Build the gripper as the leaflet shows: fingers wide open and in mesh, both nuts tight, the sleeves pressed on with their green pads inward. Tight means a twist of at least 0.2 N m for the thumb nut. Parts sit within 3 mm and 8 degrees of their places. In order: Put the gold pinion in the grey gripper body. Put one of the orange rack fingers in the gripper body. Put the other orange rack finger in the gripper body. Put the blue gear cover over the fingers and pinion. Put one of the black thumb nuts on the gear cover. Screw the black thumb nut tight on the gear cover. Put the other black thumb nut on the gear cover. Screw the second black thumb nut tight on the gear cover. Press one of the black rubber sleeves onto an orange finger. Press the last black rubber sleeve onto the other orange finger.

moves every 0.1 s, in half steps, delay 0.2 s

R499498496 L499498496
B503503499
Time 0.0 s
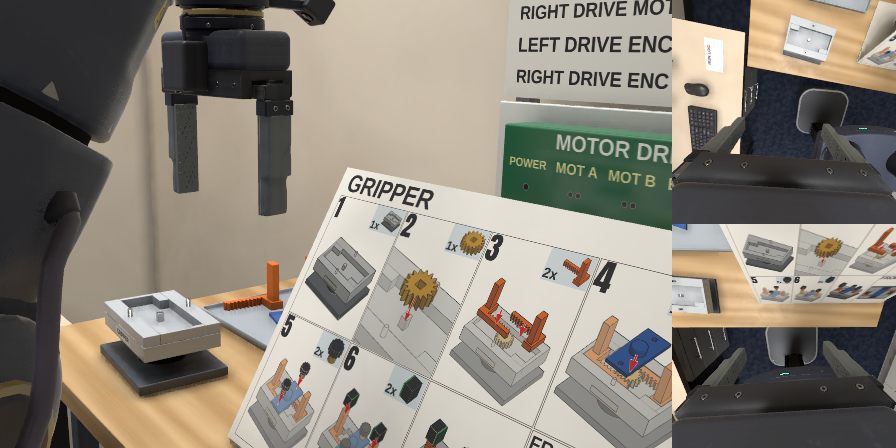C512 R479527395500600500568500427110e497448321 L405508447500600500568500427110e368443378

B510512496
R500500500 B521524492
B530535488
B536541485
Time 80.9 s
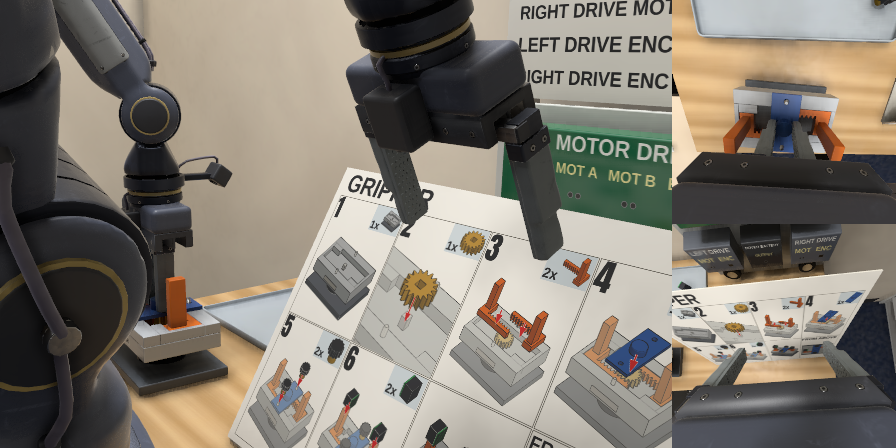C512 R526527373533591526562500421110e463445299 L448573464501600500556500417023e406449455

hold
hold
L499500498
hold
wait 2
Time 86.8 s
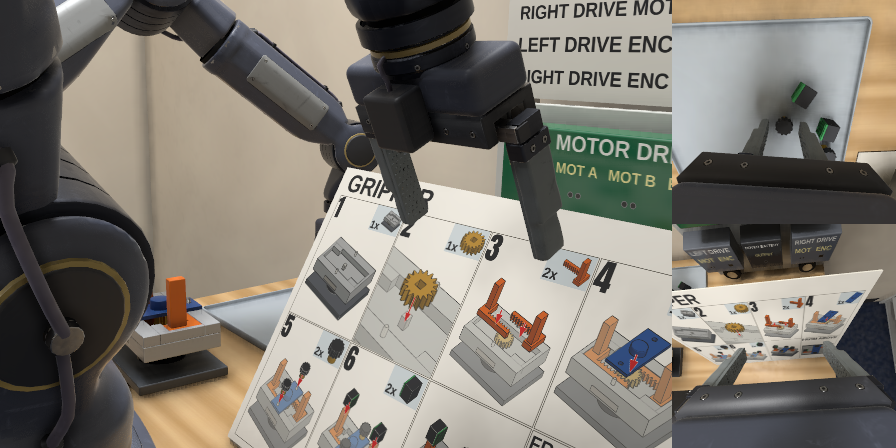C512 R526527373533591526562500421110e463446299 L506586488500600500551500414043e447479469

L497504499
hold
L497498499500500500464
hold
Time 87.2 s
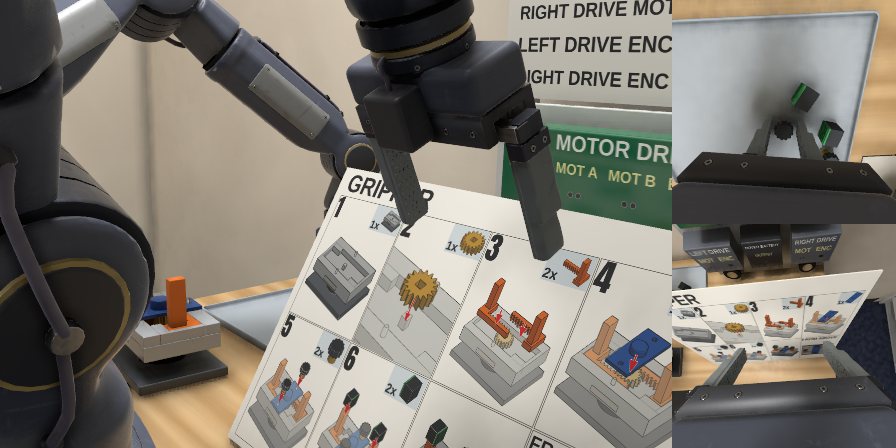C512 R526527373533591526562500421110e463446299 L506588487500600500551500414036e447480469

hold
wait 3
L497484499
L497466499
L497442499
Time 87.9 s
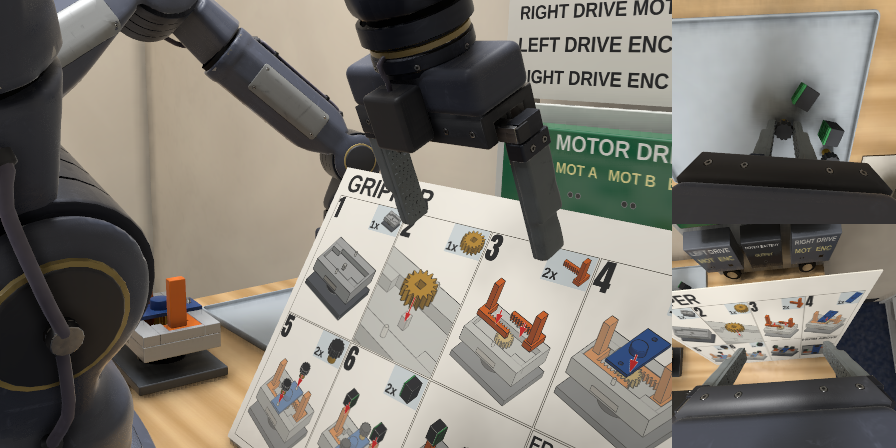C512 R526527373533591526562500421110e463446299 L506588487500600500551500414024e447480469

L493426498
L483412496
L469410492500498500500
L448428481500496500500e442444488
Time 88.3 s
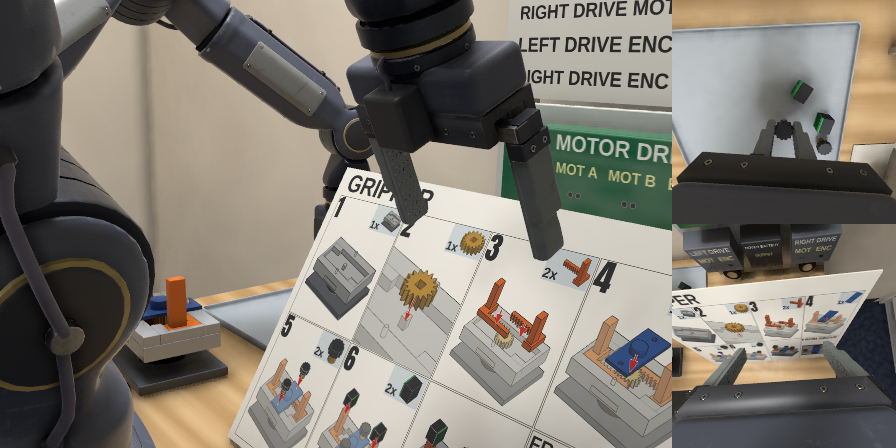C512 R526527373533591526562500421110e463446299 L505578487500600500551500414024e444475467

L429454471
L415472466499496503500
L406482465
L402486466498496501500
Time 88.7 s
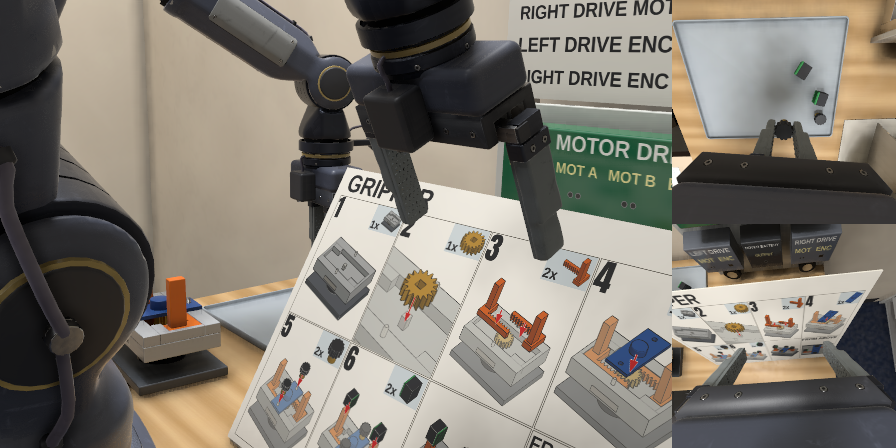C512 R526527373533591526562500421110e463445299 L496564484501600500552500415024e432463464

L398488468500496500500
L401492471
L408498472501498502500
L420508475
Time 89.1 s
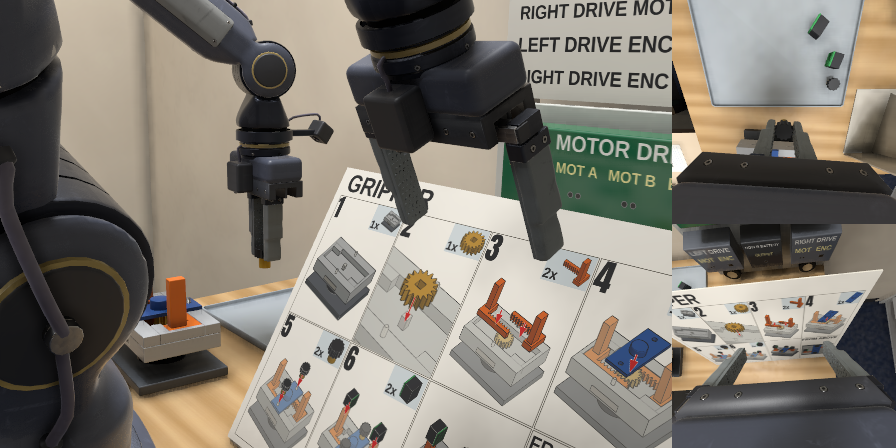C512 R526527373533591526562500421110e463445299 L476561477500600500554500416024e417453459

L433520474498498501500
L452526480
L471524485
L486514492
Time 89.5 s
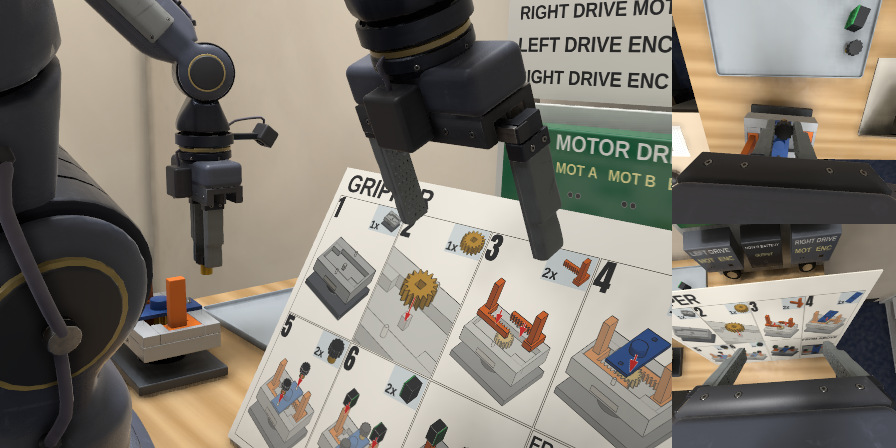C512 R526527373533591526562500421110e464445299 L461562472500600500555500417024e407448455

hold
L499500498
hold
hold
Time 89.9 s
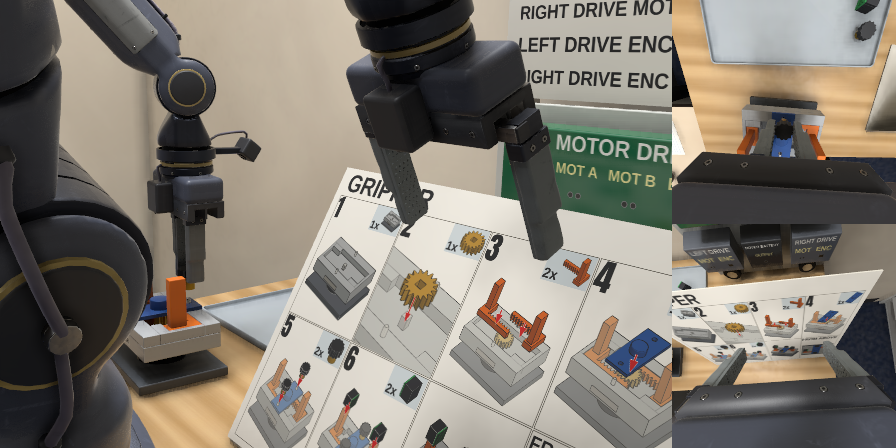C512 R526527373533591526562500421110e463445299 L456566470500600499556500417024e406448455

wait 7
L497502499
L497504499
L497506497
L497506497
L497506499
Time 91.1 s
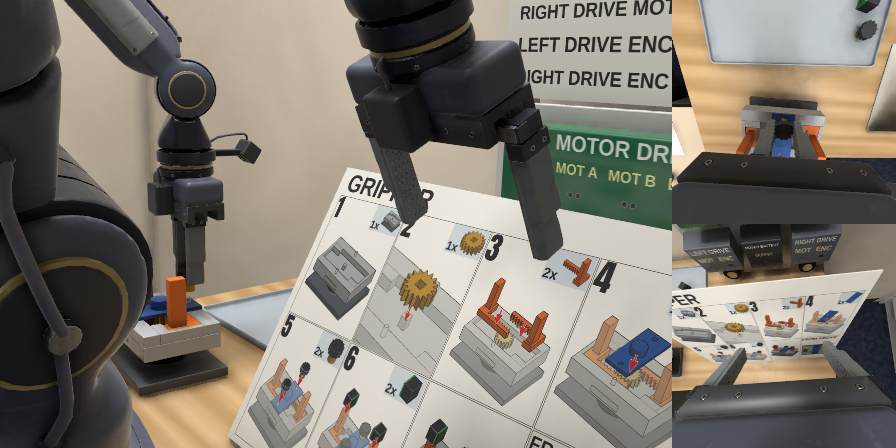C512 R526527373533591526562500421110e463445299 L456567470500600499556500417024e407449455

L500504500
L500504500
L497504499
L497504499
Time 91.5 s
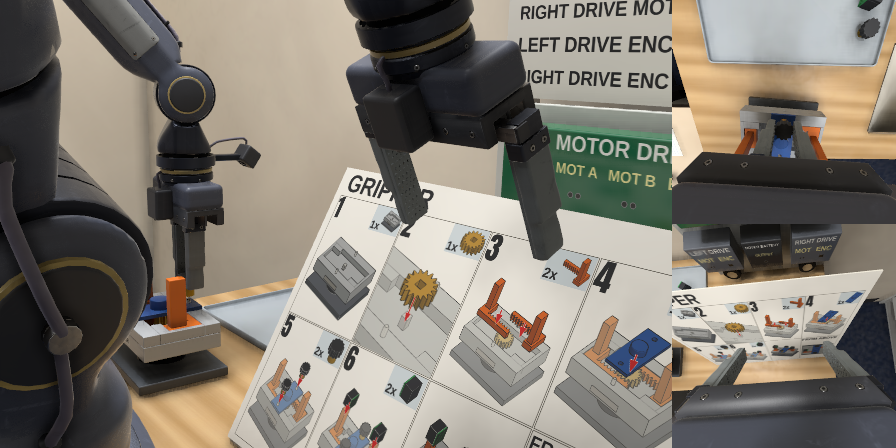C512 R526527373533591526562500421110e463445299 L456568470500600499556500417024e408449456

L497504499
L497504499
L497504499
hold
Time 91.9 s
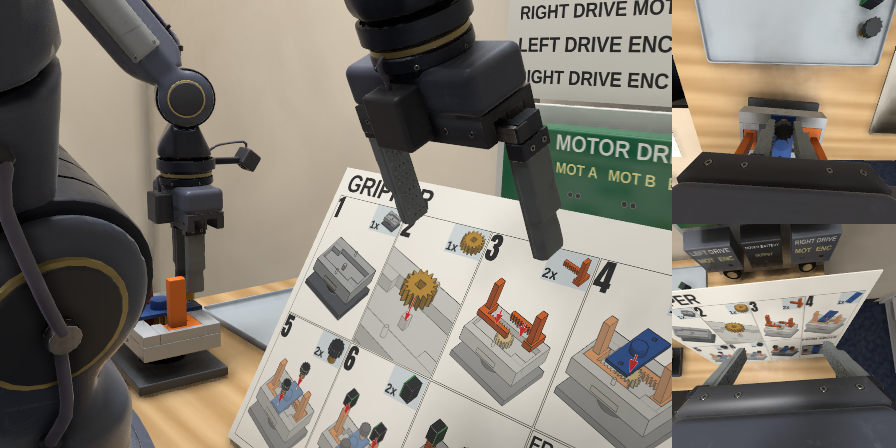C512 R526527373533591526562500421110e463445299 L456569470500600500556500417025e409449456

L499498498
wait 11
L499500498
L499502498
L499504498
hold
L499504498500514500500
L499502498500530500500
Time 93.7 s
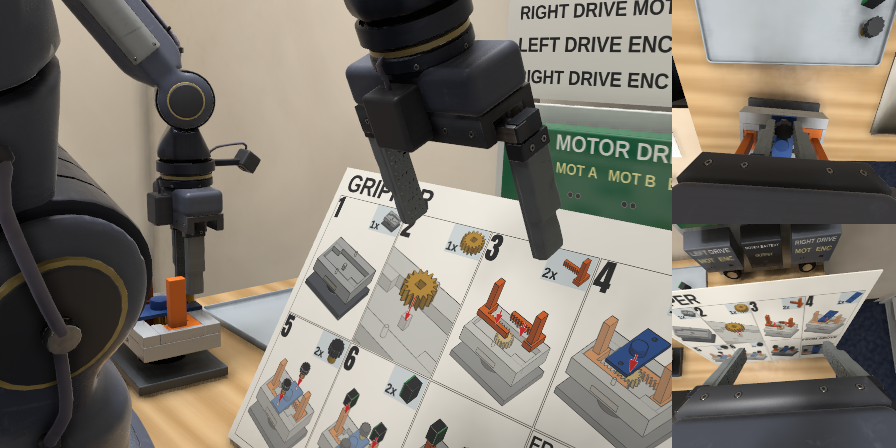C512 R525527373533591526562500421110e463445299 L456570470500600500556500417024e409450457

L499502498500548500500
L499502498500562500500
L497502499500576500500
L497502499500586500500
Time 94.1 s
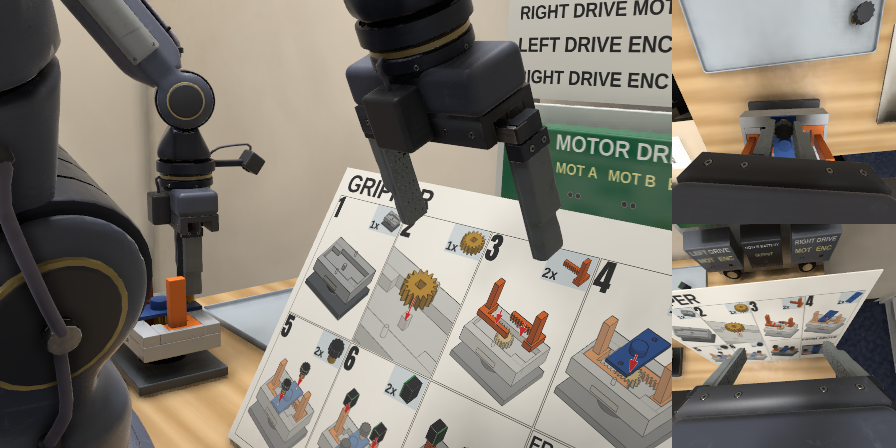C512 R526527373533591526562500421110e463445299 L456570470500600500539500408024e408450457

L497502499500592500500
L497502499500598500500
L497502499500600500500
L497504499500600500500
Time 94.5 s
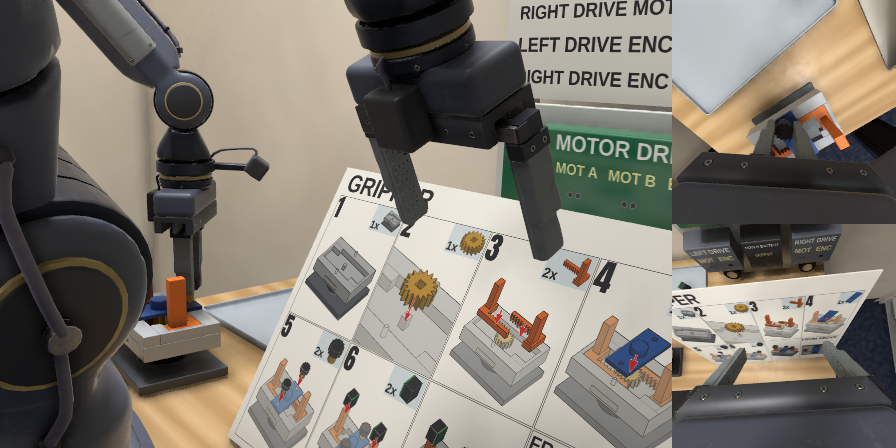C512 R526527373533591526562500421110e463445299 L456570470500600500484500401024e406451460

L498502501500602500500
L498502501500602500500
L498502501500600500500
L498504501500600500500
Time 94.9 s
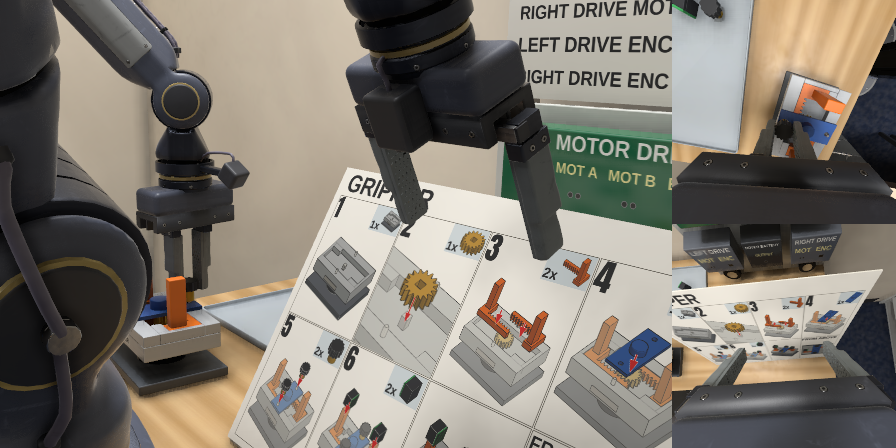C512 R526527373533591526562500421110e463445299 L456570469500600500424500435024e404453462

L498502501500600500500
L499502503500600500500
L499502503500600500500
L501502502500600500500
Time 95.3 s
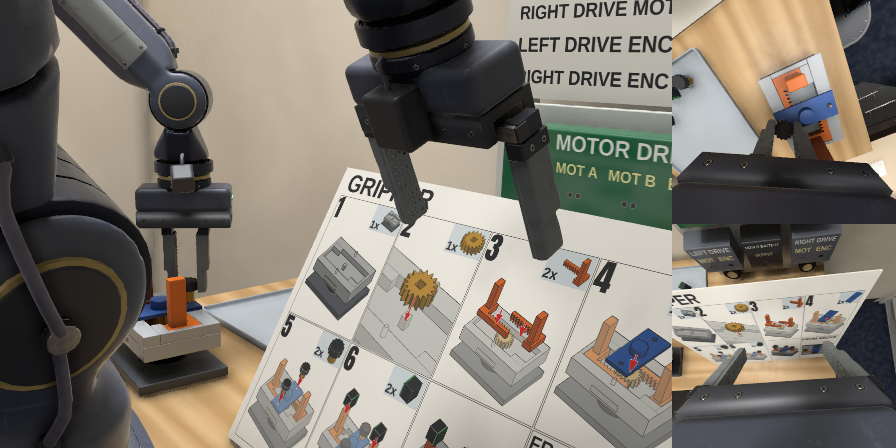C512 R525527373533591526562500421110e463445299 L455570469500600500400500499024e401455465

L501502502500596500500
L501502502500592500500
L501502502500586500500
L501502502500574500500
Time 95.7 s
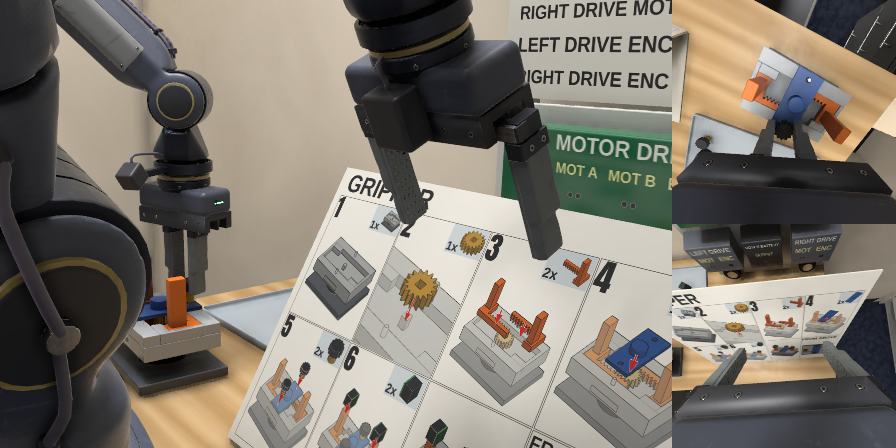C512 R525527373533591526562500421110e463445299 L455570469500600500422500562024e399457468

L503502501500560500500
L503502501500546500500
L503502501500528500500
hold
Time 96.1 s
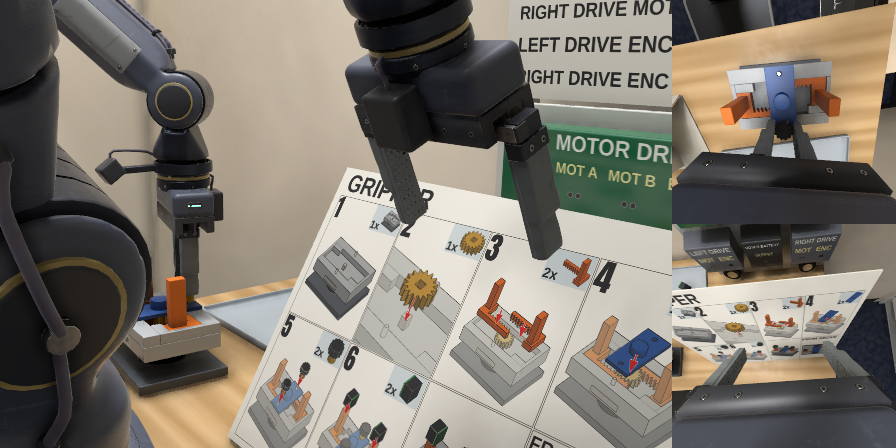C512 R525527373533591526562500421110e463445299 L455570469499600500464500593024e397459470

hold
hold
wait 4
L502500499
hold
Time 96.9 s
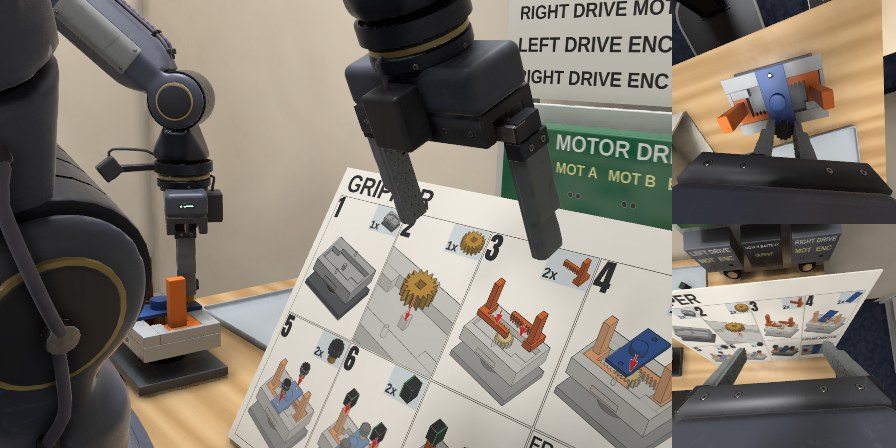C512 R525527373533591526562500421110e463445299 L455570470499600500475500597024e397459471

L502498499
L500496500
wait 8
L500498500499500498515
L500498500499500498510
hold
hold
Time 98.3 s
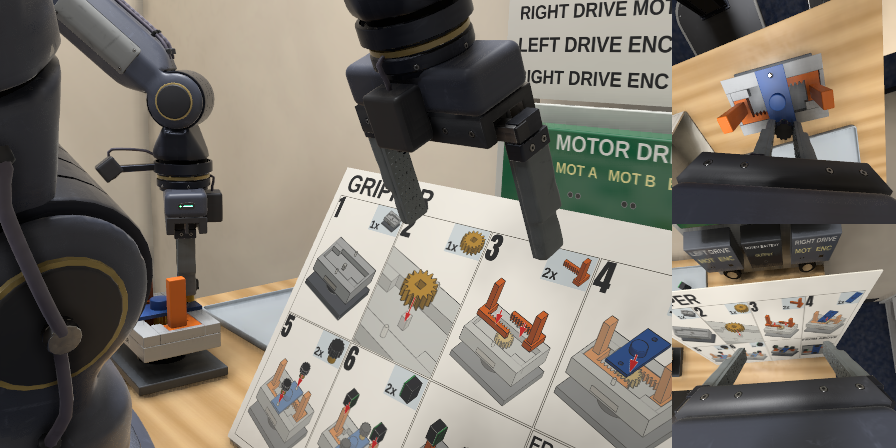C512 R526527373533591526562500421110e463445299 L455570470500600500475500597025e397459470

hold
hold
L499500498500498500500
L499500498500478500500
L497498499500452500500
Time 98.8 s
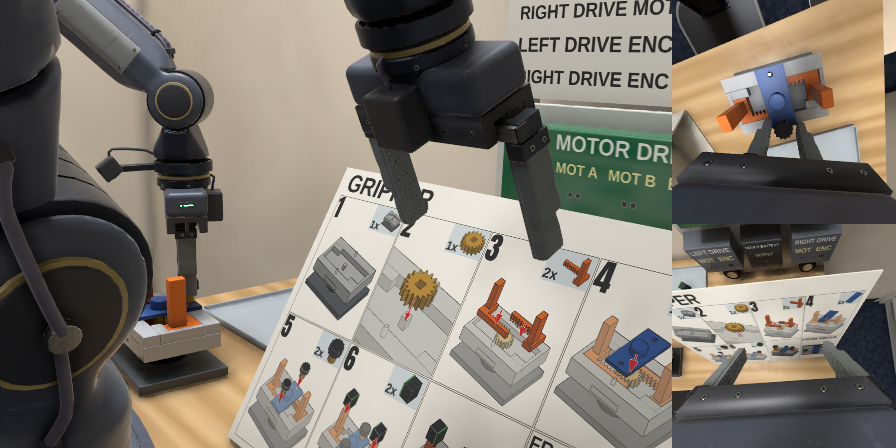C512 R526527373533591526562500421110e463445299 L455570470500600500475500597034e396459470

L497498499500424500500
L497498497500404500500
L499498496500392500500
L499498498500386500500
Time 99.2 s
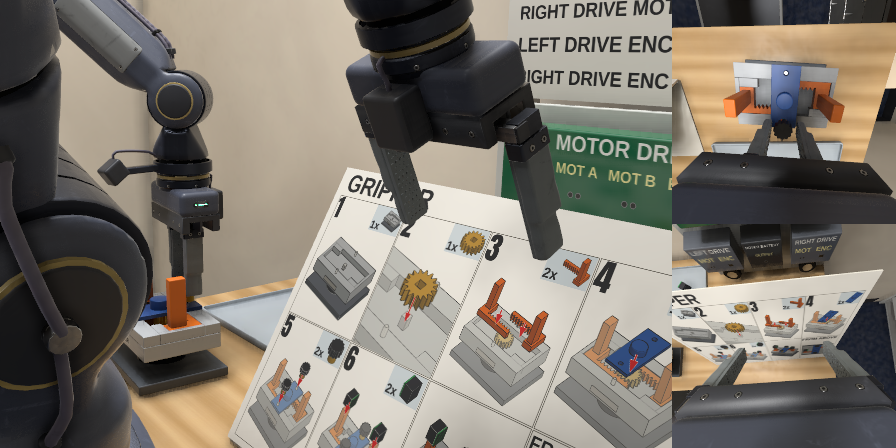C512 R526527373533591526562500421110e463445299 L455570470500600500441500580034e397458469

L499498498500386500500
L499498498501388502500
L499498498501388502500
L500500500502386499500
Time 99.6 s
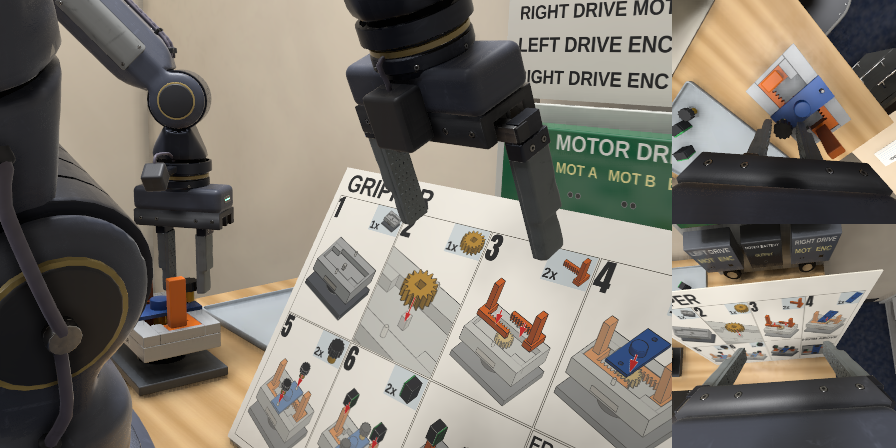C512 R526527373533591526562500421110e463445299 L455570469500600499401500513034e400455466

L499500498502386499500
L499498498500388500500
L499498498500388500500
L498498501500388500500
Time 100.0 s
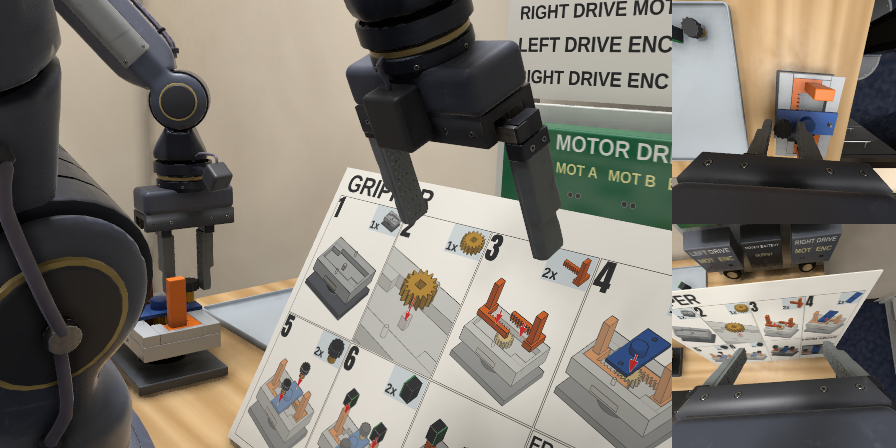C512 R526527373533591526562500421110e463445299 L455570469500600500422500438034e403453462

L497500499500384500500
L498500501500386500500
L497500499500388500500
L499498498500390500500
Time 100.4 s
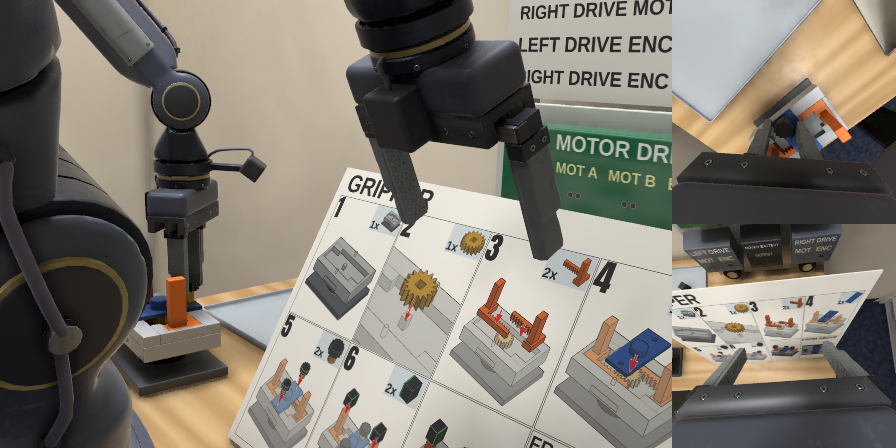C512 R526527373533591526562500421110e463445299 L455570469500600500491500400034e406451459

L499498498500388500500
L499498498500392500500
L497500499500404500500e509496490
L497500499500418500500
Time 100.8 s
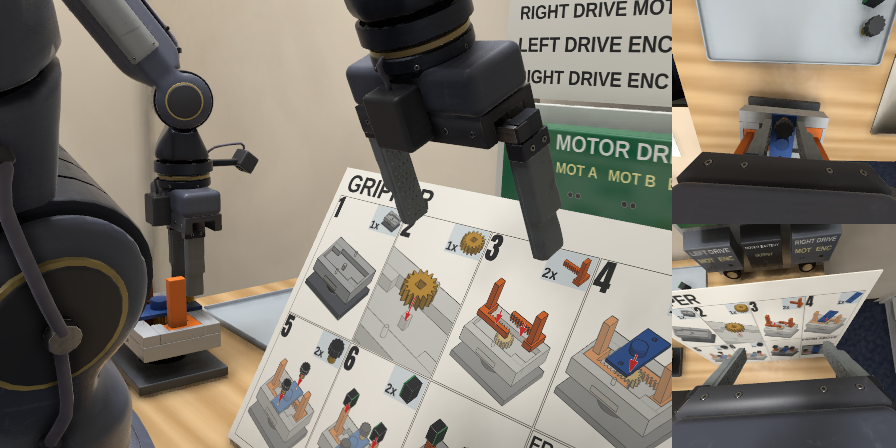C512 R526527373533591526562500421110e463445299 L455570470500600500564500423034e410449455

L497500499500438500500
L499498498500458500500
L497498499500478500500
hold
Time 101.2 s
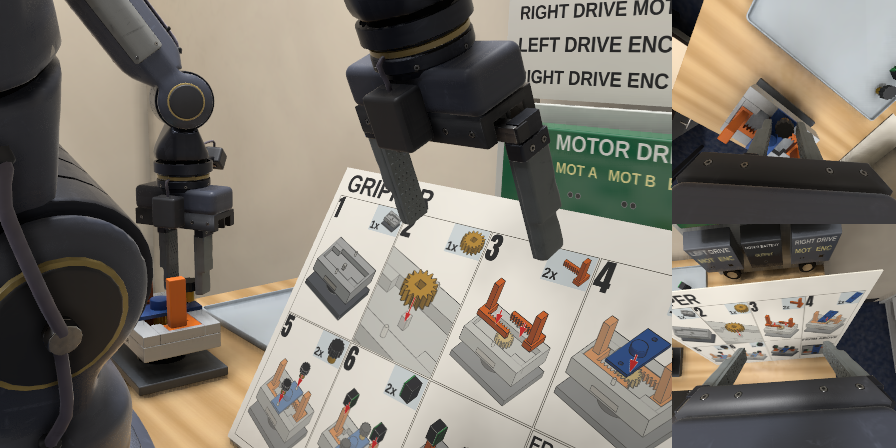C512 R526527373533591526562500421110e463445299 L455570469500600500594500467034e412448453

hold
hold
hold
hold
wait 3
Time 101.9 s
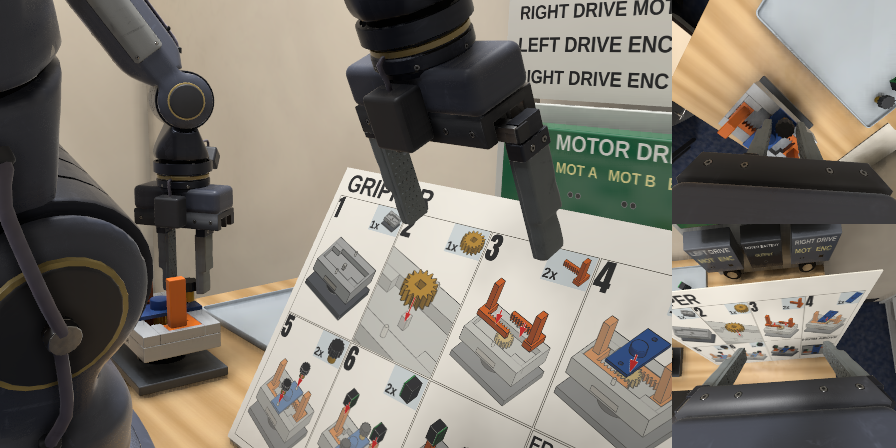C512 R526527373533591526562500421110e463445299 L455570469500600500596500472034e412448453

L500500500
L503500501
hold
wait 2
L500498500500500500493
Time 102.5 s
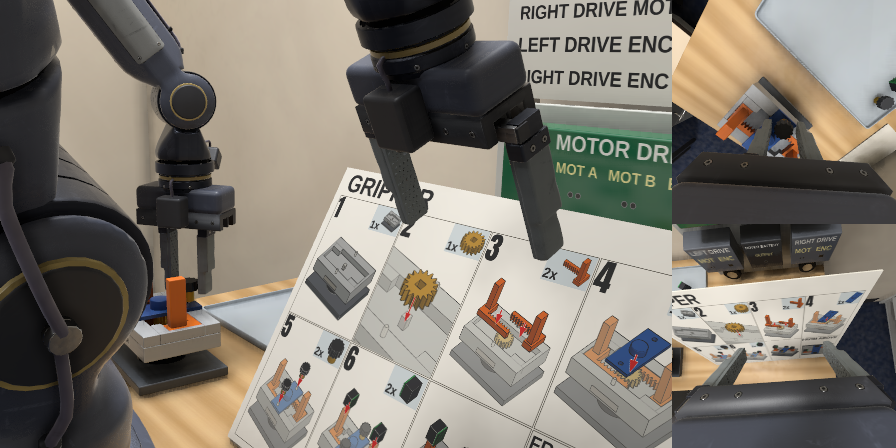C512 R526527373533591526562500421110e463445299 L456570470500600500596500472034e412448453

hold
L497500499
L497500499500500500493
hold
hold
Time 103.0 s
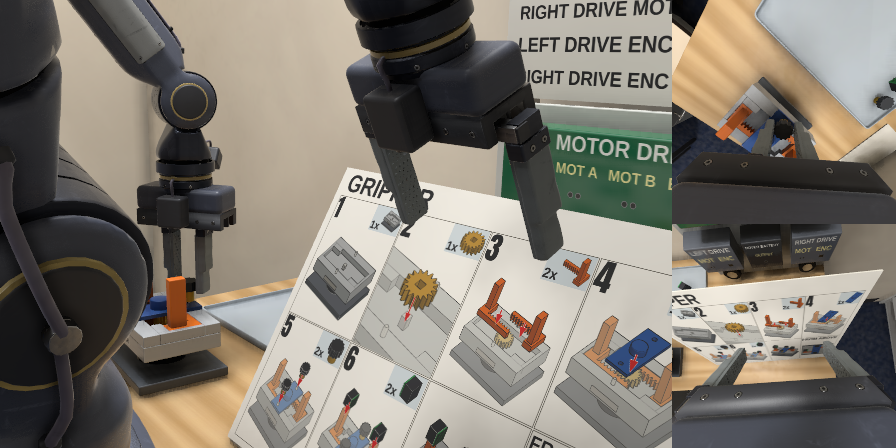C512 R526527373533591526562500421110e463445299 L455570470500600500596500472025e412448453

hold
L499498498500500500493
L499498498500500500504
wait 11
L499498498501506497500
L499498498501518497500
L499498498500528500500
L497498499500534500500
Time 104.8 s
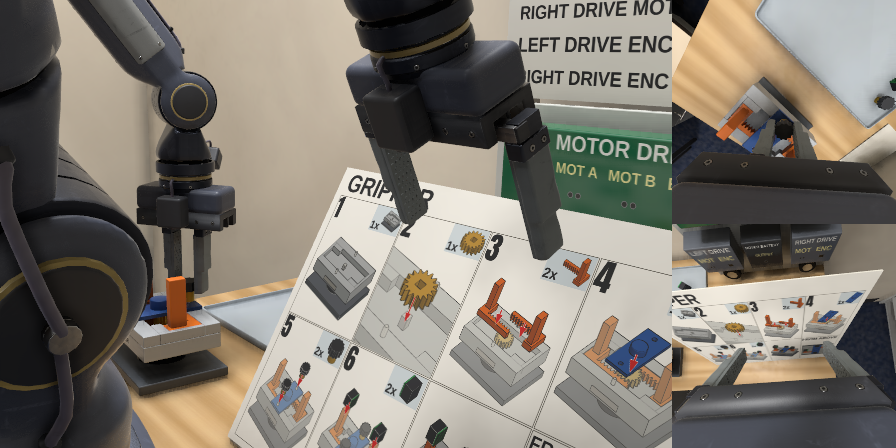C512 R526527373533591526562500421110e463445299 L455570470500600500596500471025e412448453

L497498499500534500500
L497498499500532500500
L497498499500532500500
L497498499500534500500
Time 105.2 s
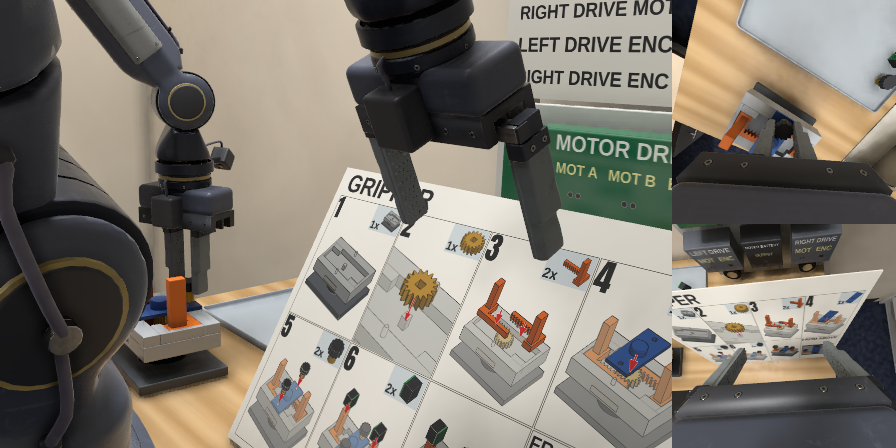C512 R526527373533591526562500421110e463445299 L456570470500600500587500451025e411448454

L497498499500534500500
L497498499500532500500
L497498499500532500500
L497498499500532500500
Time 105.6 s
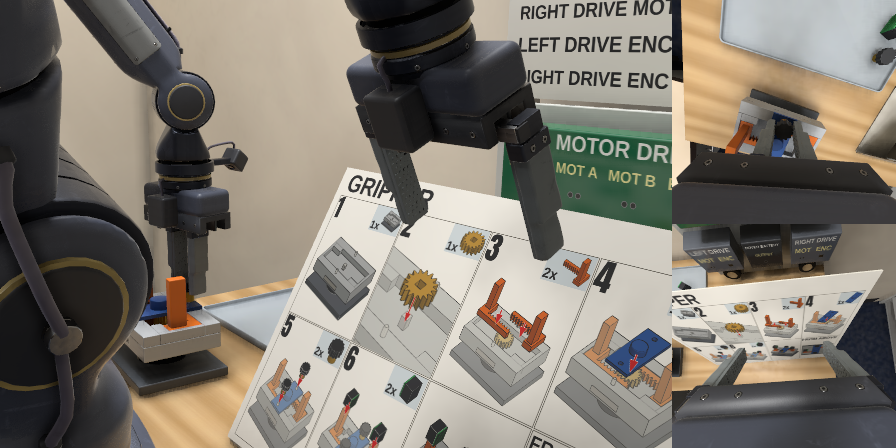C512 R526527373533591526562500421110e463445299 L456570470500600500573500432025e410449455

L497498499500532500500
L497498499500532500500
L497498499500532500500
L497498499500534500500
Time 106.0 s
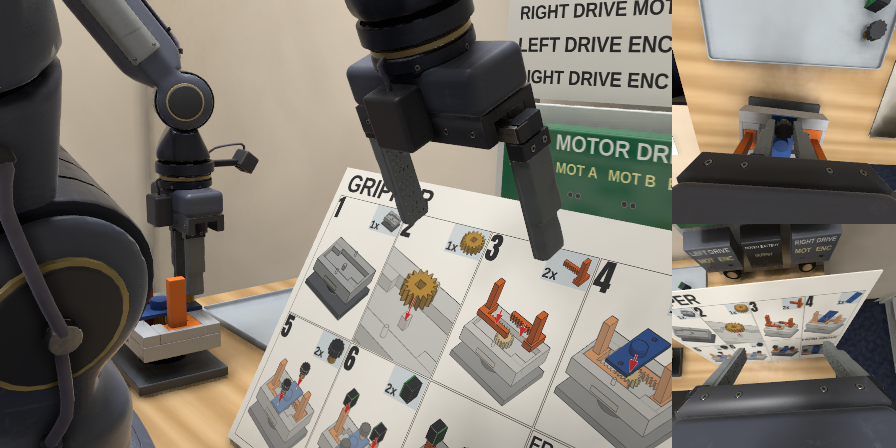C512 R526527373533591526562500421110e463445299 L456570470500600500556500417025e409449456

L497498499500534500500
L497498499500532500500
L497498499500526500500
hold
